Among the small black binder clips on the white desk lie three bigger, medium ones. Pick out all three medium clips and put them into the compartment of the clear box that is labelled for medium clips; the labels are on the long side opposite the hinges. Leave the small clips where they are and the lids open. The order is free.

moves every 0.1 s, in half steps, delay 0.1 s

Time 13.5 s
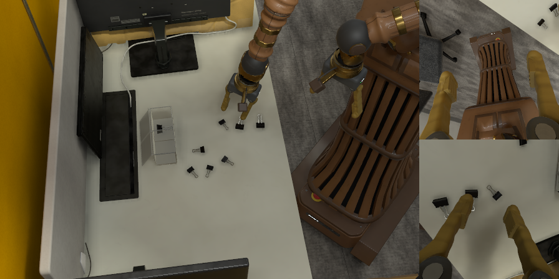C558 R514823478480598497407482533046e550696492 L569756436500600500423500564100e642673446

R599528501509444467500
R568522503505462478500
R539512502502480488500
R522506503500490494500
hold
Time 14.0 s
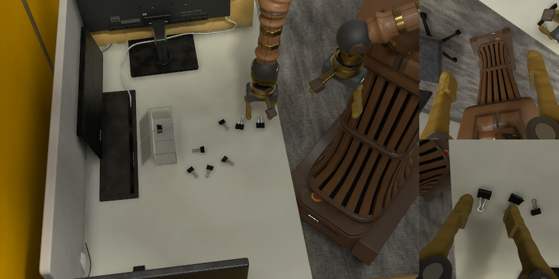C558 R530827477499600500400499501046e544698497 L569756436500600500423500564100e642673446

hold
hold
hold
hold
R504500501
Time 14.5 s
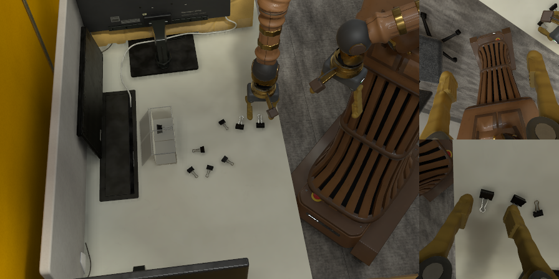C558 R531828478500600499400500500046e543698498 L569756436500600500423500564100e642673446

R504502501
hold
hold
R504500501
hold
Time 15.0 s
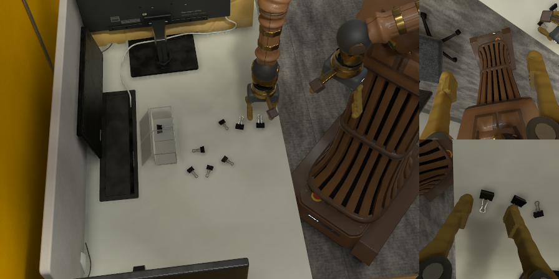C558 R531828477500600499400500500046e543699497 L569756436500600500423500564100e642673446

hold
R505510504
R505524504
R506544508502500501500
R504558508
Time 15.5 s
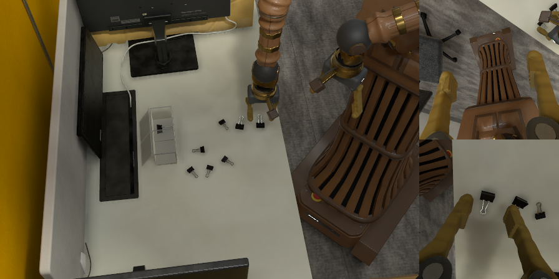C558 R531830478500600499400500500046e543700497 L569756436500600500423500564100e642673446

R503560509
R504554508
R504538506
R505526504
R503514503
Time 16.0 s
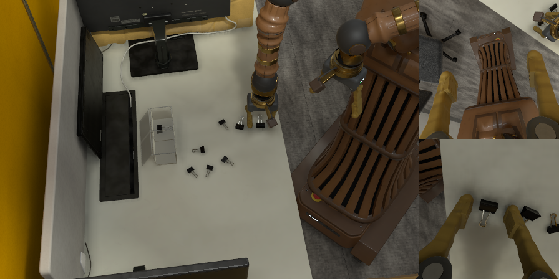C558 R532841479500600500400500500046e541710492 L569756436500600500423500564100e642673446

hold
hold
hold
R503500503500500500490
R503500503500500500490
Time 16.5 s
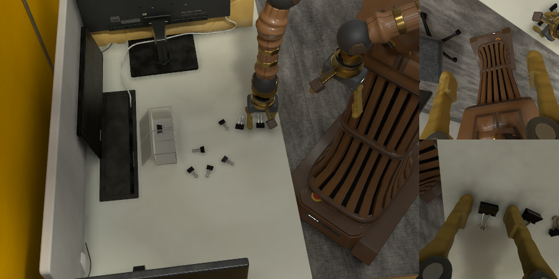C558 R532842479500600500400500500046e541711491 L569756436500600500423500564100e642673446

R503500503500500500460
hold
R504500501
hold
hold
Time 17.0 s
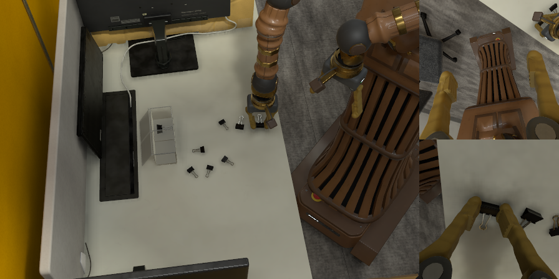C558 R532842479500600500400500500024e541711491 L569756436500600500423500564100e642673446

hold
R504490501
R502476501
R493452502499506502500
R480430502498514506500
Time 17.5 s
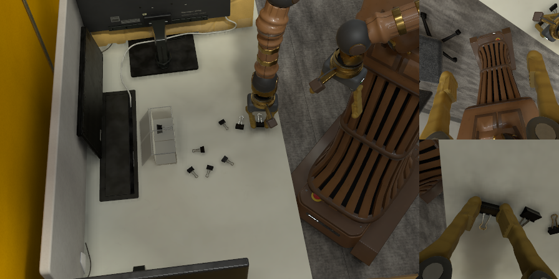C558 R531840479500600500400500500024e541710492 L569756436500600500423500564100e642673446

R466422501499524510500
R458426501498532512500
R460444500498530512500
R470462501497524510500
R483478501
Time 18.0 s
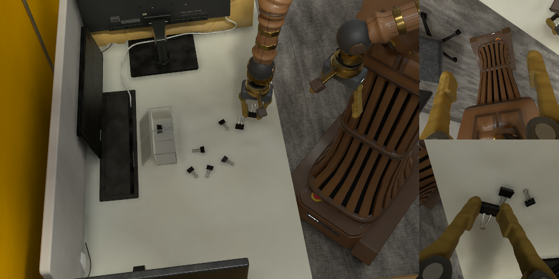C558 R524827479493600499402493518024e544698496 L569756436500600500423500564100e642673446

hold
hold
hold
hold
R489490503499510504500
R470480503497524510500
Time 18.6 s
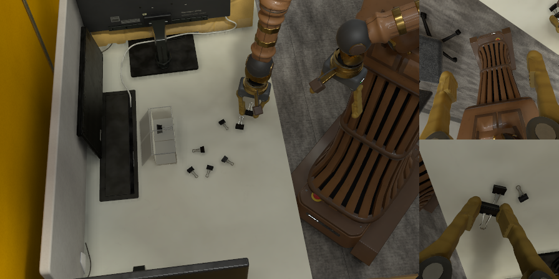C558 R522825478491600499403492522024e545696496 L569756436500600500423500564100e642673446

R432466503492548518500
R400458503486570525500
R371456502477586532500
R357460499472596535500
R351466499465598537500
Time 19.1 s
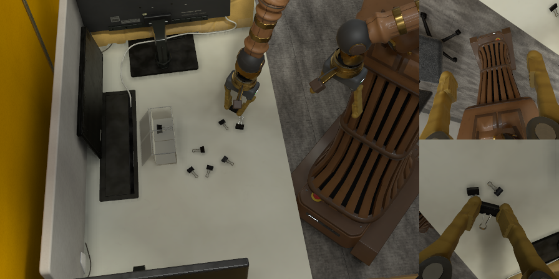C558 R508819479479598498417484554024e547694496 L569756436500600500423500564100e642673446

R353474500461596536500
R363482501457588534500
R379488502458576531500
R410492504467558523500
R439494505478538516500
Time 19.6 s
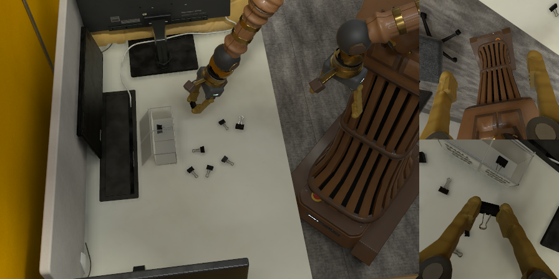C558 R479814478455589495471491595024e546700493 L569756436500600500423500564100e642673446

R469496505486522510500
hold
hold
R501498504500500500500
hold
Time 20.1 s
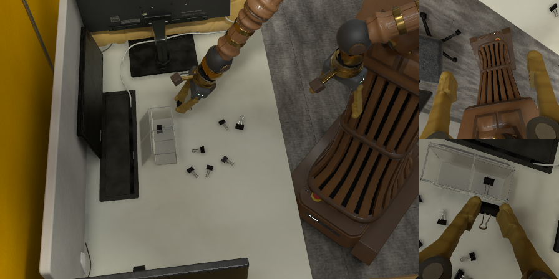C558 R471814478447585494489500599024e545703493 L569756436500600500423500564100e642673446

hold
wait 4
R501496504
hold
hold
R493496502499500504500
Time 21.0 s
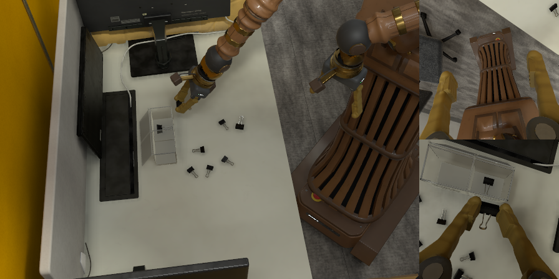C558 R471814479447585494488500599024e544703493 L569756436500600500423500564100e642673446

R483494501499500508500
R463490498498500514500
R447486495498500520500
R432486495496500524500
R427492493498500527500
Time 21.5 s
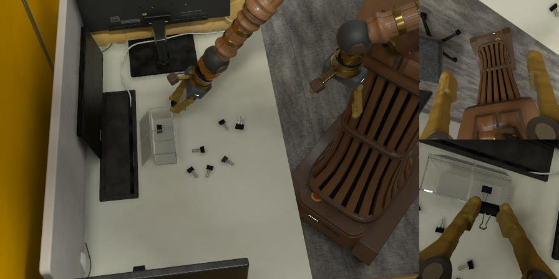C558 R466813478443582494489500599024e544705492 L569756436500600500423500564100e642673446

R438514497498500525500
R454538498498500520500
R474558502
R491568503499500508500
R498568506
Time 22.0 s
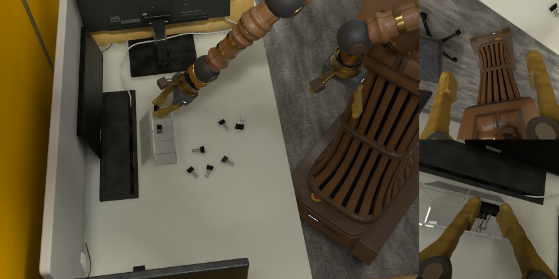C558 R454817476431572493489499599024e543717488 L569756436500600500423500564100e642673446

R504562506499500504500
R504550506
R506536506
hold
R503506505500500500515
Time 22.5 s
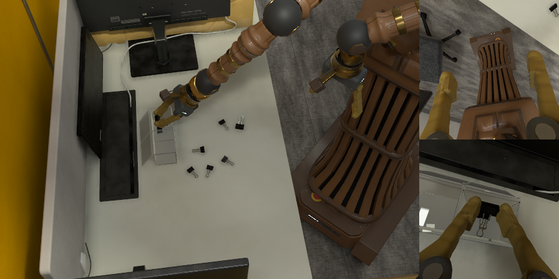C558 R454829476430571492489500599024e542730486 L569756436500600500423500564100e642673446

R502500507500502500508
hold
hold
hold
hold
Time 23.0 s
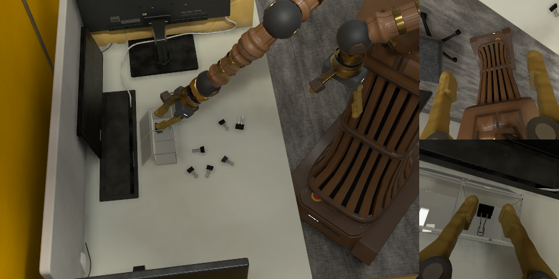C558 R454831476430571493489500599032e542731486 L569756436500600500423500564100e642673446

R509482505
R521464507503498499500
R551440506511490493500
R584428508522478484506
R618438507538458468500
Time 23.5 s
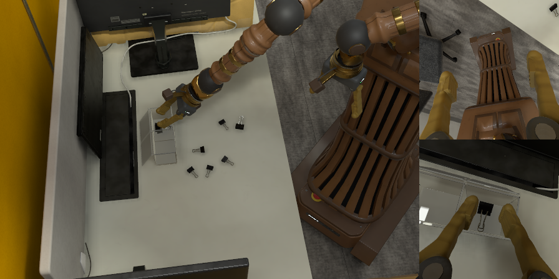C558 R457827477430572493488498599032e543726485 L568756436500600500423500564100e642673446

R639458506548440455500
R654484506553426446500
R660502506550416443500
R662518507545410441500
R662528507536408440500
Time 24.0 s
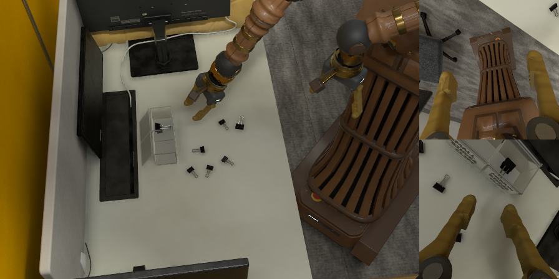C558 R484819477456590495448479583038e547703491 L569756436500600500423500564100e642673446

R649536507529414444500
R631538505518426451500
R597532505510444463500
R568524505506462475500
R537514504503478484500e467538519
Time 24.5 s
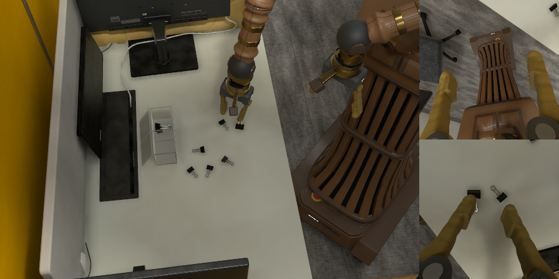C558 R512826478493600499408494538038e538700502 L569756436500600500423500564100e642673446

Re475534511
R508502502
hold
hold
hold
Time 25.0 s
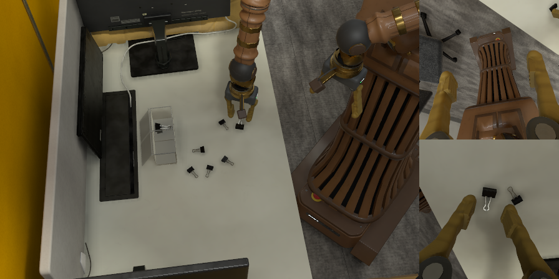C558 R516828478500600500404500528038e535702505 L569756436500600500423500564100e642673446

hold
hold
R504500501
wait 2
R504512501
R504524501
R503544503
R503554503
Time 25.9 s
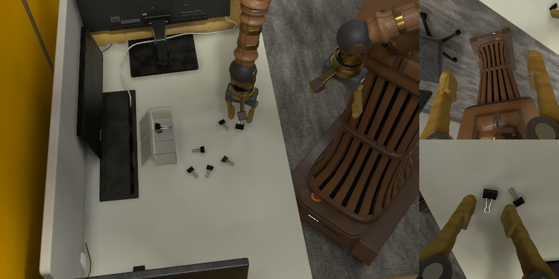C558 R516831478500600500404500529038e535703504 L569756436500600500423500564100e642673446

R505558504
R503550503
R503538503
R501526503
hold
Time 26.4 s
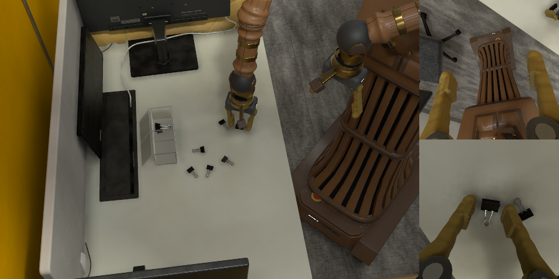C558 R516841478500600500404500529038e533713501 L569756436500600500423500564100e642673446

hold
hold
hold
R504500501500498500490
R504500501500498500490
R504500501500498500490
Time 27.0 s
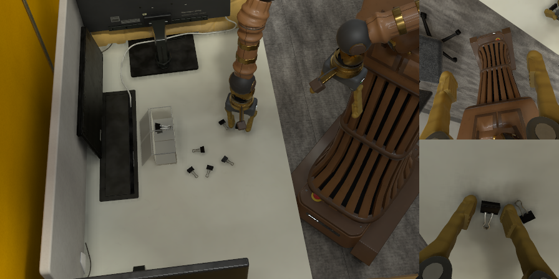C558 R516842478500600500404500528030e533714500 L569756436500600500423500564100e642673446

R503500503500500500472
hold
hold
hold
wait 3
R502488501
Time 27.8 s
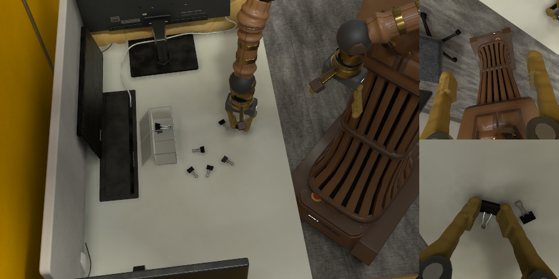C558 R516842478500600500404500528024e533714501 L569756436500600500423500564100e642673446

R499476502499500502500
R491450501498508506500
R482428503498516508500
R468418502498528514500
R456424505497534516500
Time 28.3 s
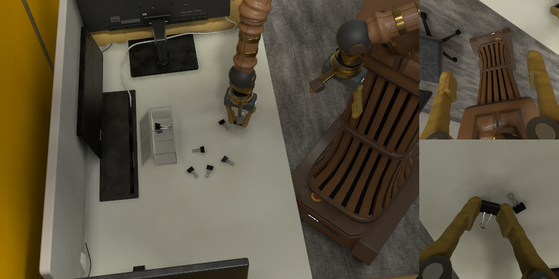C558 R514834478497600499406497533024e534709501 L569756436500600500423500564100e642673446

R457444503497532516500
R468462502496524511500
R483478501
hold
hold
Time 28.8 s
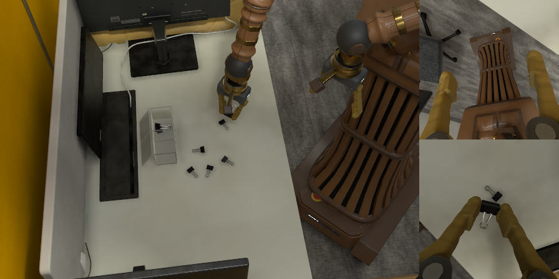C558 R507825478489599498414491549024e538700502 L569756436500600500423500564100e642673446

hold
hold
R489490503498510506500
R470478503496524511500
R438460503489546522500
R411448502482566530500
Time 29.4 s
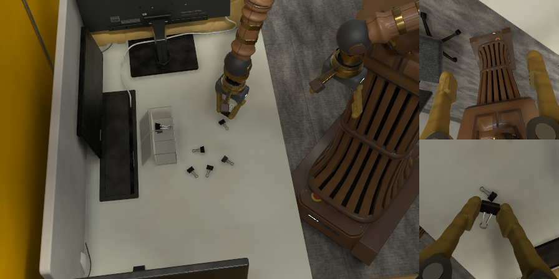C558 R504823478485599498418489556024e540699501 L569756436500600500423500564100e642673446

R387448505473582537500
R377454504467590542500
R377466504464586541500
R386478501462578538500
R410488500467560529500
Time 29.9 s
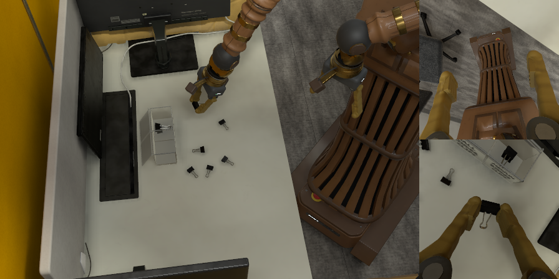C558 R482814479459591495465489593024e545698496 L569756436500600500423500564100e642673446

R439494501476542522500
R466496501486522512500
hold
R497498503
hold
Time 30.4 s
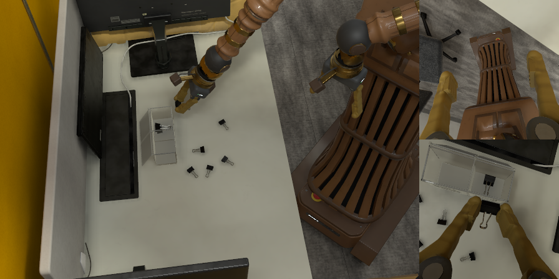C558 R471813478447585494488499599024e545703493 L569756436500600500423500564100e642673446

hold
R493498502499500504500
R479496499499500508500
R453492497498500514500
R432494495498500518500
R420506495497500522500
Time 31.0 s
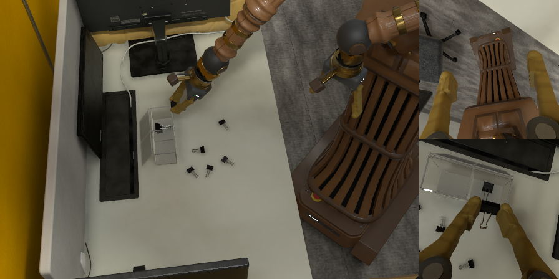C558 R466813478444582494488499599024e544705492 L569756436500600500423500564100e642673446

R420524493497500522500
R445550495498500518500
R473570498498500512500
R495576503
R504568506499500504500
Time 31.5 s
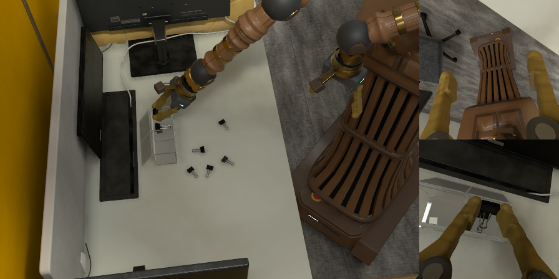C558 R454821476434575493489499599024e541719489 L569756436500600500423500564100e642673446

R506552506
R506536506499500502500
R504520506
R503508505499500502514
R503500505500500500508
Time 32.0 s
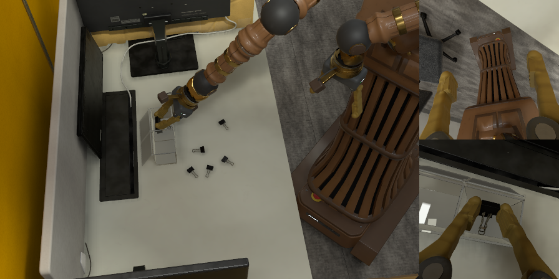C558 R454831476433574493489500599024e541729488 L569756436500600500423500564100e642673446

hold
hold
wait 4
R500496506
hold
hold
